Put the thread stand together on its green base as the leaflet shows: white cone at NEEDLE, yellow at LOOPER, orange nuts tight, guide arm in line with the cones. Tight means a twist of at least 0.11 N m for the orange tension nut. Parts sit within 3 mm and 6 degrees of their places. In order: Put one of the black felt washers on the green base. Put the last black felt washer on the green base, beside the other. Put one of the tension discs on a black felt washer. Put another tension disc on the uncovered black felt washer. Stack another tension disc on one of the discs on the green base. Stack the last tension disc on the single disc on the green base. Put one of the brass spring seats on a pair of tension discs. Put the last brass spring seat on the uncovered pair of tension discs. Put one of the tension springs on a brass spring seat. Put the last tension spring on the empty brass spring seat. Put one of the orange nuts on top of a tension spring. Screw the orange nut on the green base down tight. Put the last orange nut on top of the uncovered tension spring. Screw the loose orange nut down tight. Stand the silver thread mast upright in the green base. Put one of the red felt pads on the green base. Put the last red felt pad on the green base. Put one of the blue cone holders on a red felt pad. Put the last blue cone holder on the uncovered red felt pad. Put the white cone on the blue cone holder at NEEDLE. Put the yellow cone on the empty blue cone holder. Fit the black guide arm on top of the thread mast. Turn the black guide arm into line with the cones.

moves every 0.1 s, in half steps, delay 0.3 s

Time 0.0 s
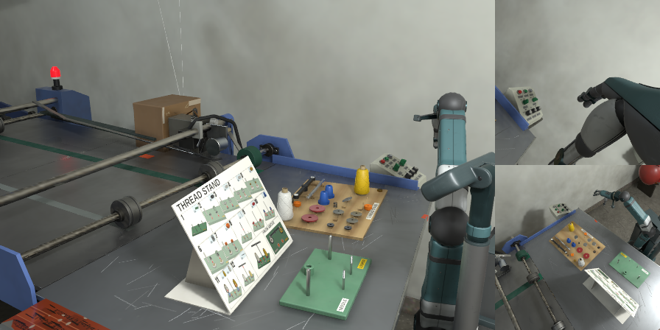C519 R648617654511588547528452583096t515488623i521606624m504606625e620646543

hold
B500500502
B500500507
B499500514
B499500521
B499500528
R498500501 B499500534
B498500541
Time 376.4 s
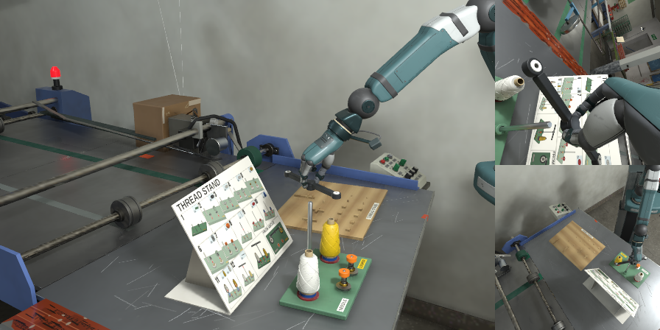C519 R537624564483594529414500450008t515531624i516563625m506545563e641521574

Rt501505499
R500504500
R500518500
R500534500
R498538501
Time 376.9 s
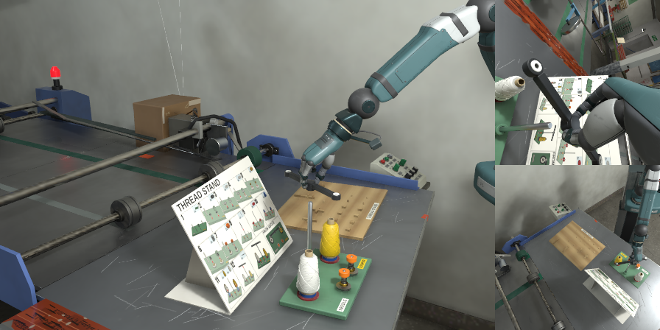C519 R537624563483594529414500449009t515530624i515564625m506545565e641522574

R500534500
R500524500
R502516499
R500510500
R500508500
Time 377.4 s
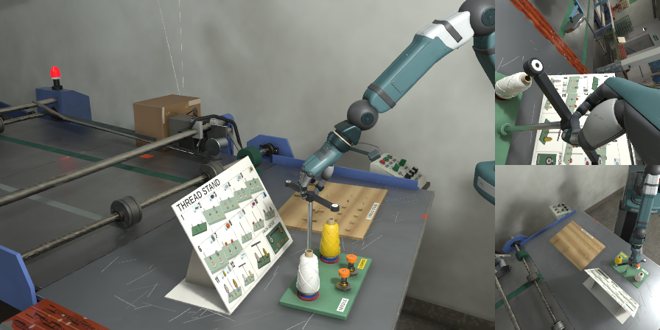C519 R537631563483594529414500449009t516530624i515564625m506545565e637524574

R500504500
R500502500
Rt499505499
hold
R500500500
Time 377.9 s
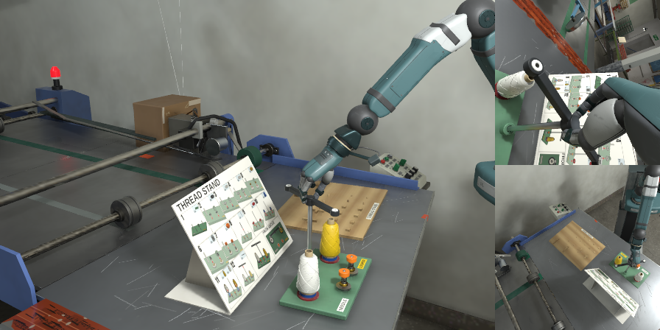C519 R537634563483594529414500449009t516530624i515564625m506545565e635525573

R500506500
R500510500
R500512500
R500510500
R502508499
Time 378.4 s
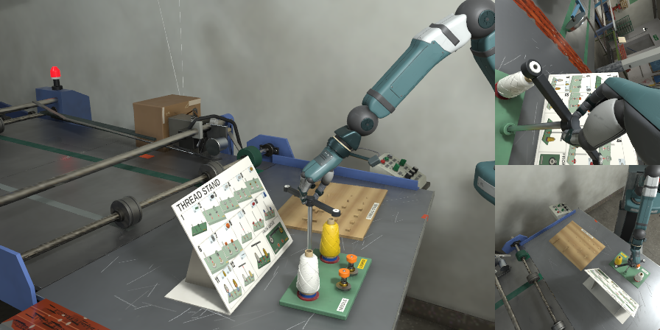C519 R537635563483594529414500449009t515530624i515564625m506545565e635525573

R502506499
hold
R498502501t501505499i501495499
hold
hold
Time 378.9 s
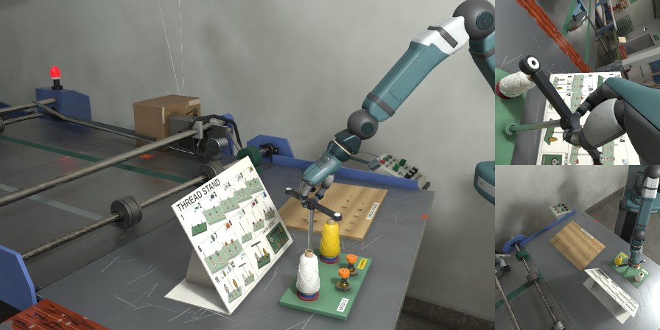C519 R537637563483594529414500449006t515532624i515562625m506545565e633526573

Rt500503499i500497499
Rt500501500i500499500
Rt500499500i500501500
Rt500496500i500503500
Rt500494500i500505500
Rt500491500i499509500m500500502
Ri499507500m500497505
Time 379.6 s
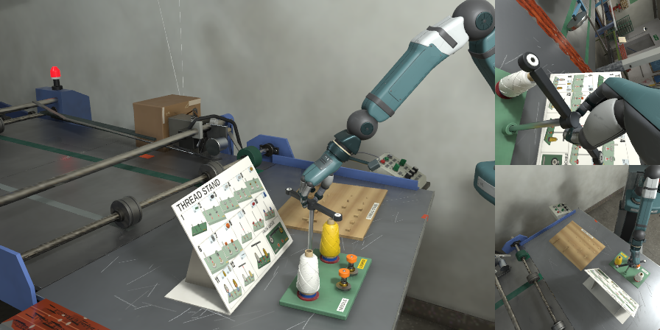C519 R537637563483594529414500449006t515532624i516562625m506545565e633526573

Rm500498505
Rm500500506
Rt501499500m500501505
Rm500501503
Rm500500502
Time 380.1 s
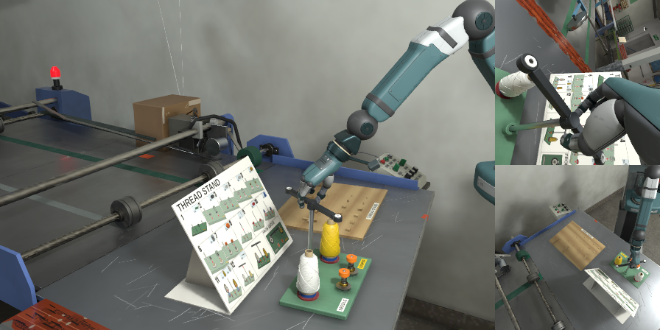C519 R537637563483594529414500449018t514523624i515571625m506543570e633526573

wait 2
R501498498
hold
R501498498
hold
R500498500
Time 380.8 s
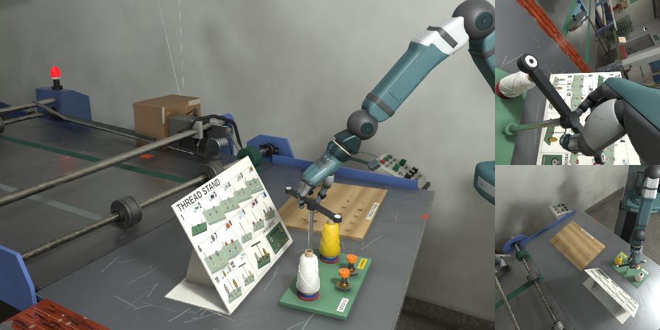C519 R537637563483594529414500449020t515523624i515571625m507543574e633526573

hold
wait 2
R501500496
R500500492500498500500
R501500489
R501502489500498500500
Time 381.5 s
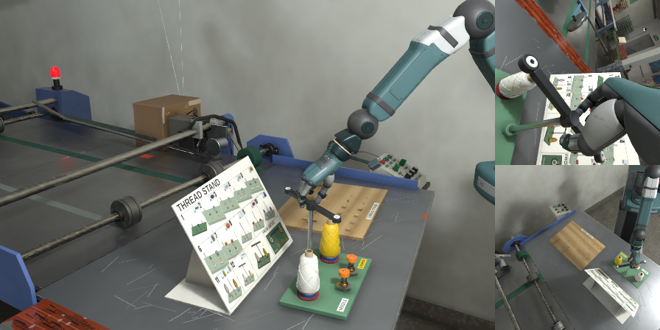C519 R537636563483594529414500449020t515523624i515571625m507543574e633526573

hold
R499500498
hold
hold
Rt500504500i500497500
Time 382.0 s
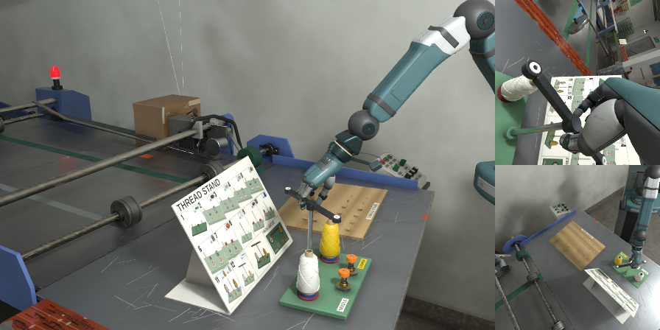C519 R537637561482594529415500448020t515523624i515571625m507543574e633526572

hold
Rt500504500
Rt500503500i500497500
Rt500503500
Rt500503500i500497500
Rt500503500i500497500
Rt499503500
Rt500499500i500501500
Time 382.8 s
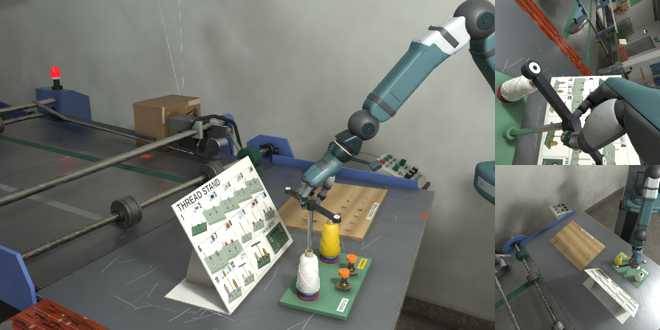C519 R537637561482594528415500448013t516528624i515567625m507543574e633526572

Rt500503499i501498499m500500499
Rm500500497
Ri500497500
Rm500500497
Rm500500497
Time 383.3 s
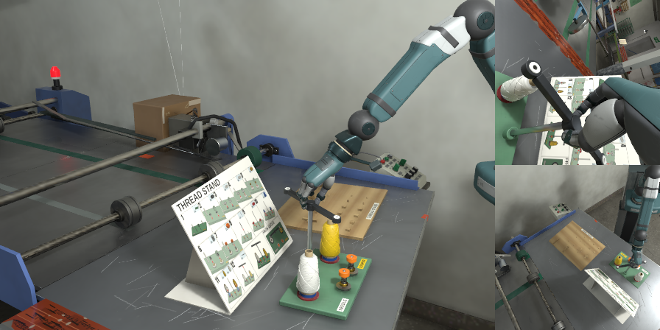C519 R537637561482594528415500448010t515530624i516566625m507543573e633526572

R502500499
R501500498t500503500i500497499
R500500500495508495500
R499498502488518493500m500500499
R498498507483524490500t501504499i501497499
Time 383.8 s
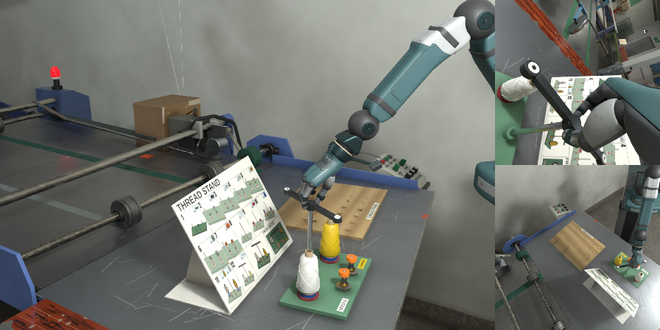C519 R538637560482594528415500448009t515530624i515566625m507544569e633526572

R498498509481528491500i501496500
R497498511480532493500m500500499
R497498513478532493500t500504499i500496499
R499500513480532495500i500495499
R499500513480532495500t500505499i500495499m500501499
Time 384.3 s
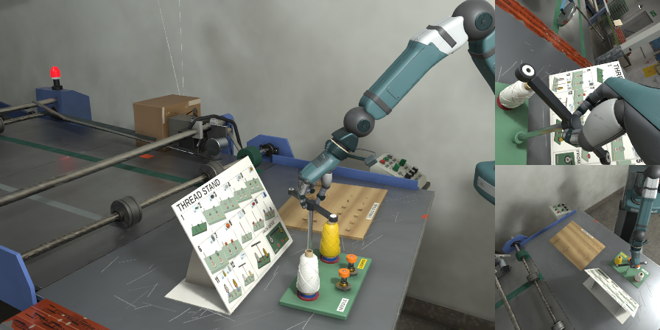C519 R538636561493598518407500464009t515531624i516565625m507544568e633526573

R499498511479532497500i501495499
R498498509479532499500
R500500506479532499500i501494499
R502500506478530502500
R502500506478530502500
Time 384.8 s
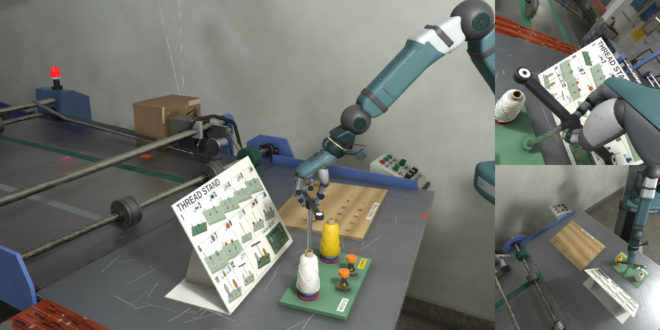C519 R537636563500600500400500493008t515531624i515565625m507544566e632526575

R502500506478530504500
R502500506476530504500t500506499m500500499
R503502505477530506500
R503502503477528508500
R503502503479526508500
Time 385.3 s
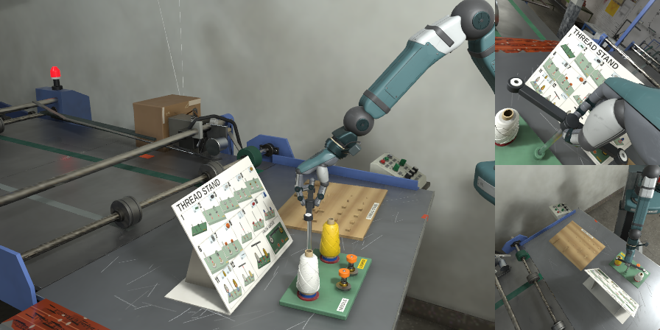C519 R537636564496598480402500520008t515531624i515564625m507544566e633526576

R503500503481522507500
R503500503485516506500
R502500501493508504500
Rt501505499i500494498
hold
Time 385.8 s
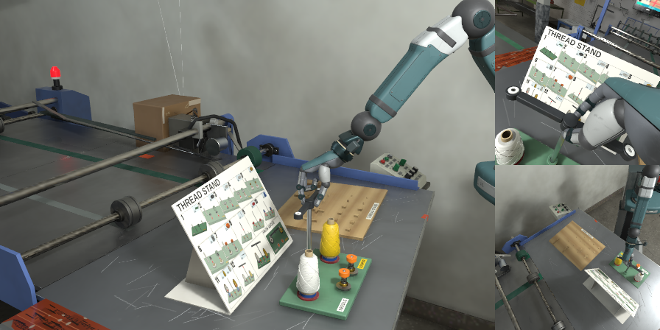C519 R538636564484592464409500542007t515532624i515564626m507544565e634525576

hold
R501500502
R503500505500502500500
R505500505
R505500505
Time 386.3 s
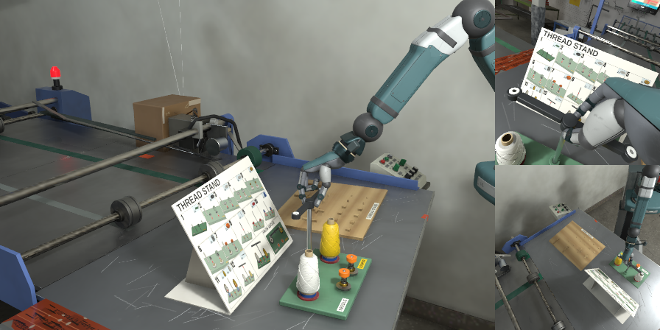C519 R538636564482591463410500544007t515532624i515563625m507544565e634525576

hold
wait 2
Rt500503499i500498499
Rt499500500i500499500
Rt500498500i500502500
Rt500496500i500504500
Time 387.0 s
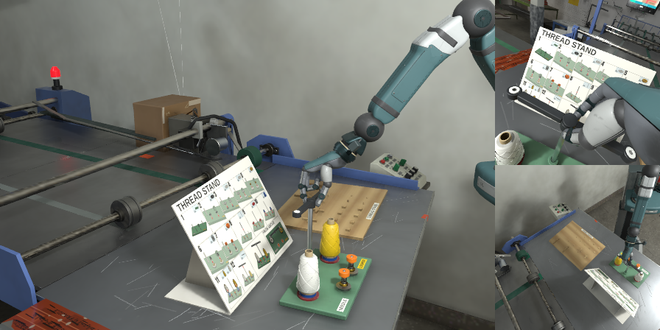C519 R539637565482591463411500545007t515532624i515563625m507544565e635525577

Rt501488500i500511500m500500502
Rm500501503
Rt500492500i500506500m500499507
Ri500502500m499500505
Rm499499505
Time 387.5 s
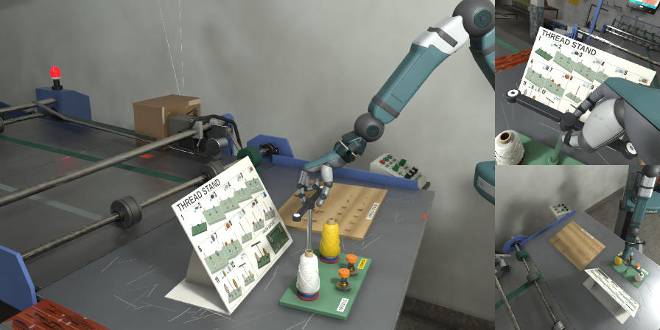C519 R539637565482591463411500545018t515525625i515570625m507544566e635525577

hold
hold
Rm500500501
R500496500
R500492500
R500486500
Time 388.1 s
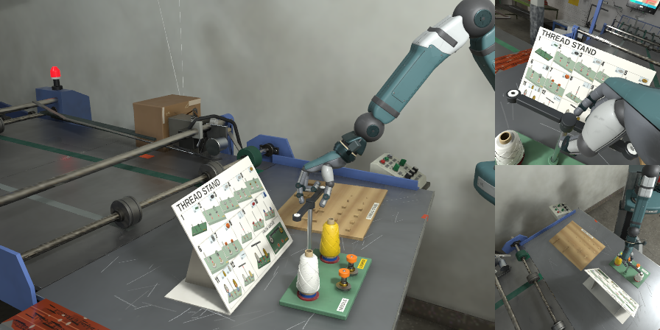C519 R539637565482591463411500545025t515519625i515574625m506544573e635525577

R500478500
R500472500
R500466500
R500470500
hold
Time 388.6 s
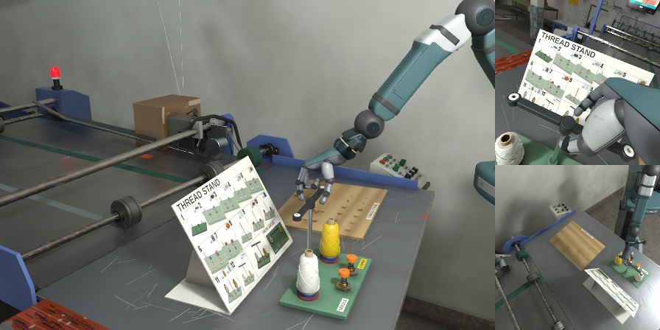C519 R539634565481591463411500545025t515519625i515574625m506544574e637524577

hold
hold
R504474501502498499500t500495500i500505500
R513446501506494498500
R529434501512486497500
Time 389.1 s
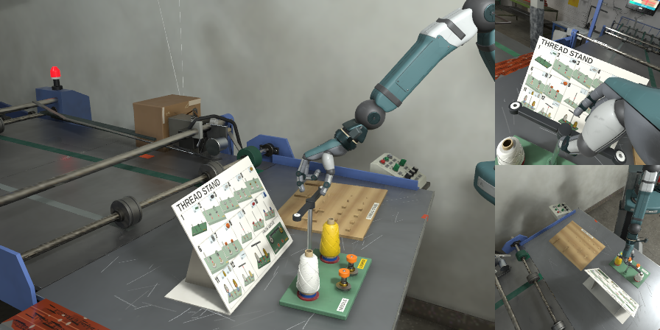C519 R539628565482591463411500545025t515519625i515574625m506544574e640522577

R546442500517480495500
R554458500521476494500
R556472502521474494500
R556482502521474494500
R556488502521472494500
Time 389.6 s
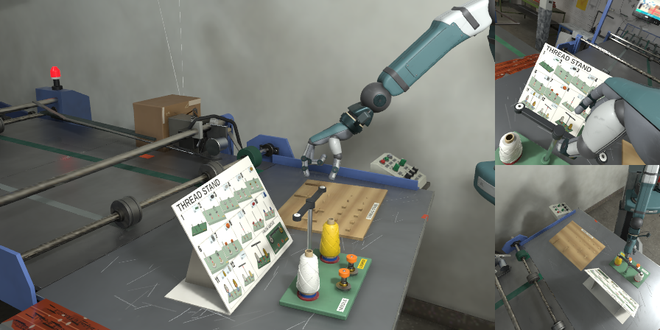C519 R544617566486594469407498537032t515515625i515579625m506544574e651517577

R556490500521472494500
R554492500521474494500
R550492501519476495500
R546494500517478495500
R537496499513482495500
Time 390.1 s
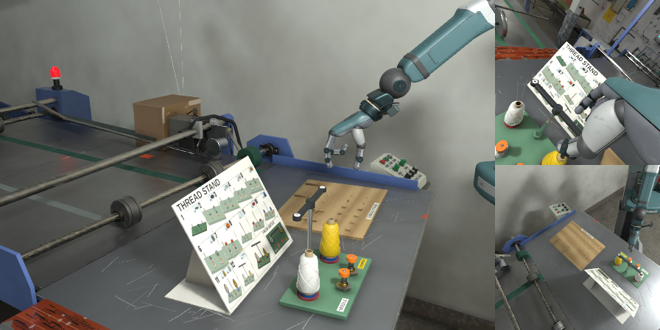C519 R559612567495599486401497513032t515514625i515579625m506544574e665513578

R525496500509486496500
R513498501
R504500501502498499500
hold
hold
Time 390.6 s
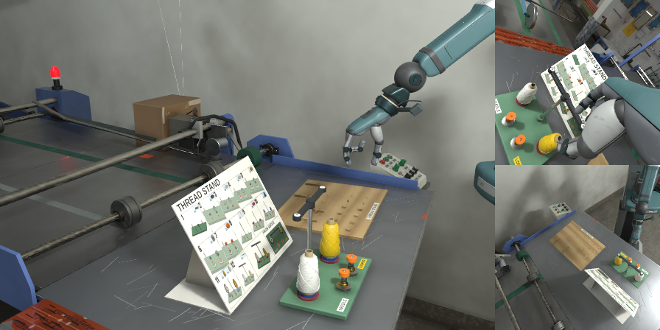C519 R570611568500600499400500495032t515514625i515579625m506544574e674512578

hold
hold
hold
hold
hold
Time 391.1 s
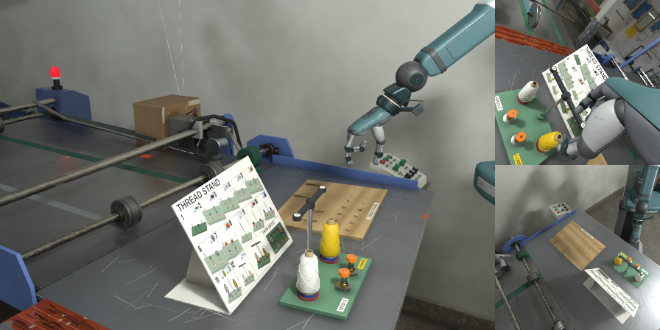C519 R571611568500600500400500494032t515514625i515579625m506544574e675512578

hold
hold
hold
hold
hold
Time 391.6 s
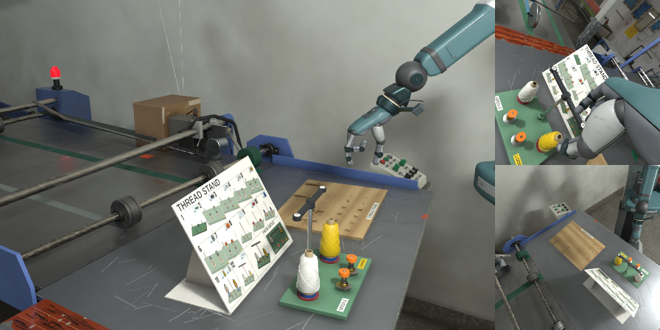C519 R571611568500600500400500494032t515514625i515579625m506544574e675512578

done
